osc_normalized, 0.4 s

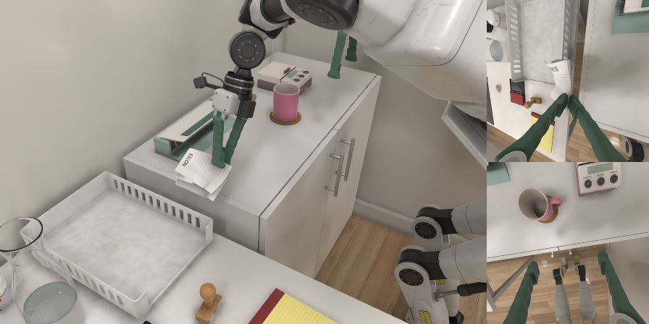R 510 -44 983, 0 0 -100, 0 -100 0, 124. L 603 446 914, 3 37 -93, -10 -92 -37, 2. Camera 170 1058 1469, 42 -68 -60, -85 -52 0

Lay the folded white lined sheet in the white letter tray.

[0.000, 0.006, 0.000, 0.000, 0.000, 0.001, -1.00, 0.123, 0.605, -0.002, -0.045, -0.001, 0.052, 0.99]
